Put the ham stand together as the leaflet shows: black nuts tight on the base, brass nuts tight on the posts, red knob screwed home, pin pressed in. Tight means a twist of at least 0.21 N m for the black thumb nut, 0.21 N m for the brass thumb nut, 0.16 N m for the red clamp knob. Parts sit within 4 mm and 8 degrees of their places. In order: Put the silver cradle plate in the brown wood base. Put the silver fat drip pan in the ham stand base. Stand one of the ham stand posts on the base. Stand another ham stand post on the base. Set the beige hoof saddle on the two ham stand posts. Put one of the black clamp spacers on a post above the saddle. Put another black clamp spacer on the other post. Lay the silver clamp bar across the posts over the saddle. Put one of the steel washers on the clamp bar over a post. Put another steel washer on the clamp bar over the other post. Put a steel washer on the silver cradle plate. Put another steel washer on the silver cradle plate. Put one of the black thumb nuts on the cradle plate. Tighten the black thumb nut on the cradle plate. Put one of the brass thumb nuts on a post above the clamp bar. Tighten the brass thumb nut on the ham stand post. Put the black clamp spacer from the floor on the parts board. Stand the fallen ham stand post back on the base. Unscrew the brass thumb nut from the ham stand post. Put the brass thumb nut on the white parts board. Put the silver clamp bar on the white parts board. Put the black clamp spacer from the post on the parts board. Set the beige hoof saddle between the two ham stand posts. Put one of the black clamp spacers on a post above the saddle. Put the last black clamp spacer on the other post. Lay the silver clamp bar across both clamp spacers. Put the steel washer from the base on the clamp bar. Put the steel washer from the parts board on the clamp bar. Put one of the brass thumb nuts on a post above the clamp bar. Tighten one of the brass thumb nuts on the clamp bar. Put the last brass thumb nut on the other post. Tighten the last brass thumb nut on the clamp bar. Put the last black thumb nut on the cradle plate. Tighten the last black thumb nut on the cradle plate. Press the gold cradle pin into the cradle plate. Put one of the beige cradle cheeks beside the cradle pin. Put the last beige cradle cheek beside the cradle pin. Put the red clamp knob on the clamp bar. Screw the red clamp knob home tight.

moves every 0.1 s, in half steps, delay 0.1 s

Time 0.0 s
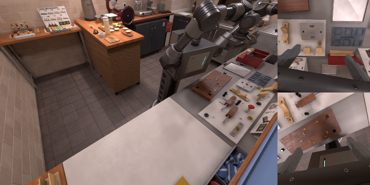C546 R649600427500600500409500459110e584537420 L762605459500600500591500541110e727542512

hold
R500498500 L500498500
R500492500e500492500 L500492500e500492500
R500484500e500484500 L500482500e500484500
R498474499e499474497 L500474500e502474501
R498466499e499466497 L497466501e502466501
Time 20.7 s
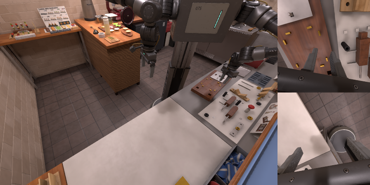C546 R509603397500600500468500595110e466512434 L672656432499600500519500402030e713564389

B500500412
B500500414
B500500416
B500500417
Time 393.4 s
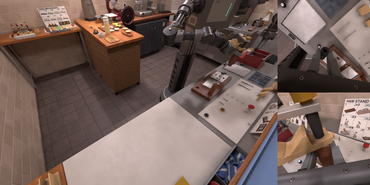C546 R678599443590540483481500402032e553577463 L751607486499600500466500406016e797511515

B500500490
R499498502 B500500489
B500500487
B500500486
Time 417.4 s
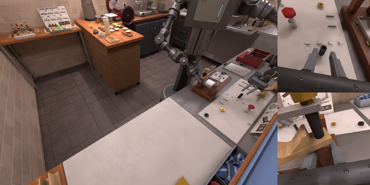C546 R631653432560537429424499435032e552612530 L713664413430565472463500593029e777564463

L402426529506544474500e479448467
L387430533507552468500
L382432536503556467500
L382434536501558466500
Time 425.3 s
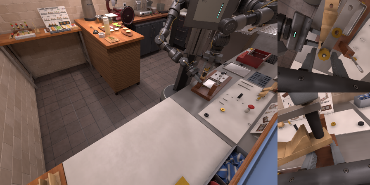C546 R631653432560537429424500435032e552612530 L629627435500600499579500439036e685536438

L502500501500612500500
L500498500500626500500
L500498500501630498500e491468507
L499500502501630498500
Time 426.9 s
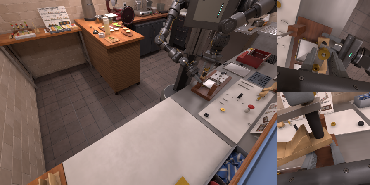C546 R631653432560537429424500435032e552612530 L629627435500600500435500576036e680523442

L499500502500632500500
L502500501502630501500e505502498
L500498500500630500500e502496501
L502500501500630500500e505504498
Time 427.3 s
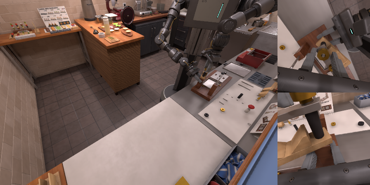C546 R631653432560537429424500435032e552611530 L629627435500600500517500599036e679522442

L499498502500632500500e500500500
L499500502502632501500e500498500
L500500500500604500463
L500500500500558500500
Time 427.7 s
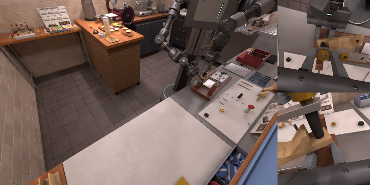C546 R631653432560537429424500435032e552612530 L629627435500600500586500550036e680523442

hold
hold
hold
hold
L502498501500474500500
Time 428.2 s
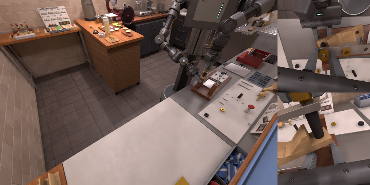C546 R631653432560537429424500435032e552612530 L629627435500600500593500537027e679522442

L502498501500428500500
L500498500500388500500
L500500500500370500500
L502500501500368500500
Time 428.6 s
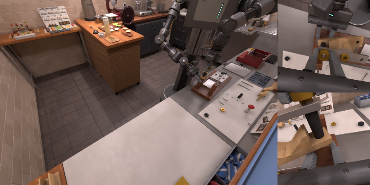C546 R631653432560536429424499435032e552612530 L629627435500600500571500570027e681524441

L501500503500370500500
L501498503500370500500
L501498503501370498500
L499498502501368498500
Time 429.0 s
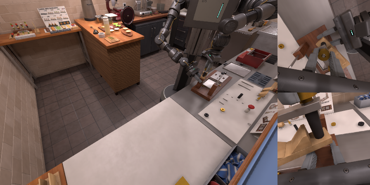C546 R631653433560536429424499435032e552612531 L629627435499600500492500600027e684531439

L499500502501370498500e501510498
L501500503500370500500e503502499
L501498503498370499500e500492500
L501498503499370497500e497500501
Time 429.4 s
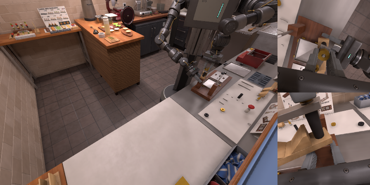C546 R631653433560536429424499435032e552611531 L629627435499600500418499557027e685534439

L502498501501370498500e495498502
L501500503501368498500e497500501
L501498503501370498500e495494502
L501500503501370498500e495498502
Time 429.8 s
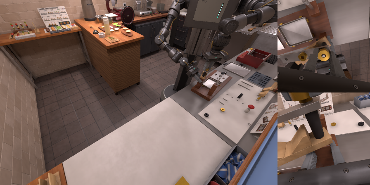C546 R631653433560536429424499435032e552612531 L629627435499600500404499473027e685534439

L501498503501368498500e495496502
L499498502501368498500e498504499
L499498502501370498500e498500499
L499500502501368498500e498504499
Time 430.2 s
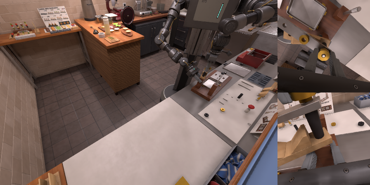C546 R631653433560536429424500435032e552612531 L629627435499600500449499414027e685534439

L501500503500368500500e500498500
L499498502500370500500e503502499
L499498502500370500500e500498500
L500500500500396500500
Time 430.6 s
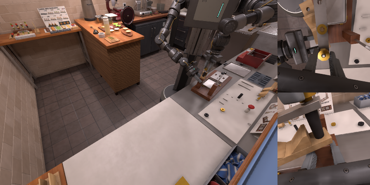C546 R631653432560536429424500435032e552611531 L629627435500600500545500410027e685534439

L500498500500442500500
hold
hold
hold
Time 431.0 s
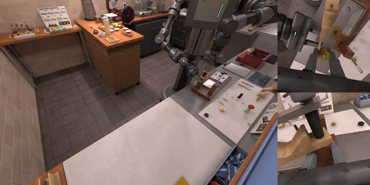C546 R631653432560536429424500435032e552611531 L629627435500600500580500441027e685535438

L499498502500500500514
L499498502500500500510
hold
hold
L502500501
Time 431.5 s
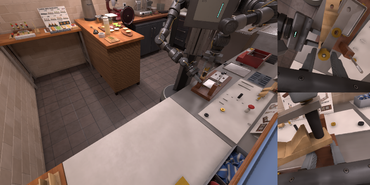C546 R631653432560537429424500435032e552611531 L629627435500600500580500441037e685535438

hold
L502500501500526500500e497486503
L500500500500574500500
L500498500500614500500
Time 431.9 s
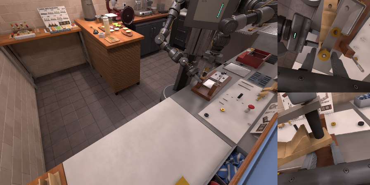C546 R631653432560537429424499435032e552611530 L629627435500600500578500437037e685534439

L499498502500628500500
L501500503500630500500e488468508
L499500502500630500500
L500498500500632500500
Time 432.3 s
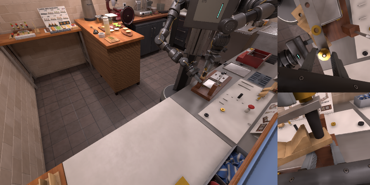C546 R631653432560537429424500435032e552612530 L629627435500600500498500400037e683529440

L500498500500632500500e487470510
L502498501500630500500
L502500501500630500500e493484506
L502500501500630500500e503500499
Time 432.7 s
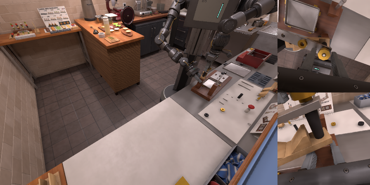C546 R631653432560537429424500435032e552612530 L629627435500600500421500438037e680523442

L500500500500630500500
L500498500500630500500e503500499
L499498502500632500500
L499500502502632501500e503502499
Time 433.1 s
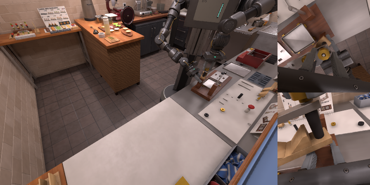C546 R631653432560537429424500435032e552612530 L629627435500600500402500520037e680522442

L500500500502630501500e503502499
L500500500500630500500e503506497
L500498500499632502500e503500499
L499498502500632500500e503500499
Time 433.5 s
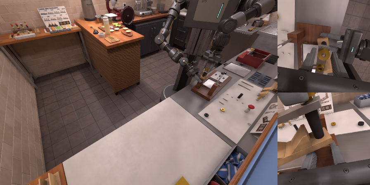C546 R631653432560537429424500435032e552612530 L629627435500600500454500589037e680523442

L501500503500630500500
L500500500500632500500e500500500
L500500500500632500500e500500500
L500500500500630500500e503506497
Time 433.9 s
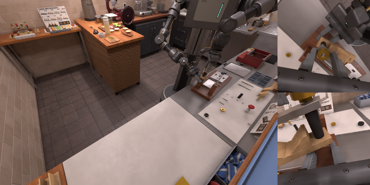C546 R631653432560537429424500435032e552612530 L629627435500600500539500592037e680522442

L502498501500630500500
L502500501500604500463
L499500502500558500500
L499500502
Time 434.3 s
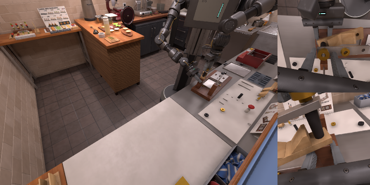C546 R631653432560537429424500435032e552611530 L629627435500600500592500539037e679521443

hold
hold
hold
L500498500500474500500
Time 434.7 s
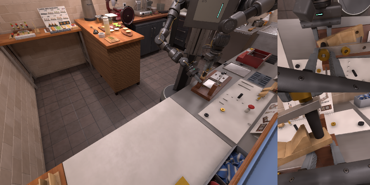C546 R631653432560537429424500435032e552612530 L629627435500600500593500536026e679521443

L499498502500428500500
L500498500500388500500
L502498501500372500500
L502498501500368500500
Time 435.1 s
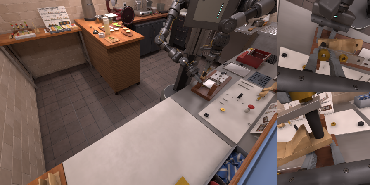C546 R631653432560537429424500435032e552612530 L629627435500600500564500577026e681524442

L502500501500370500500
L501498503501370498500
L501498503501370498500
L499498502501370498500
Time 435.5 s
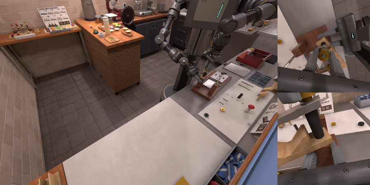C546 R631653433560537429424499435032e552612530 L629627435500600500481500598026e684530439

L501500503500370500500e503518497
L501500503500370500500e500502500
L501498503498368499500e497498501
L501498503499368497500e495498502
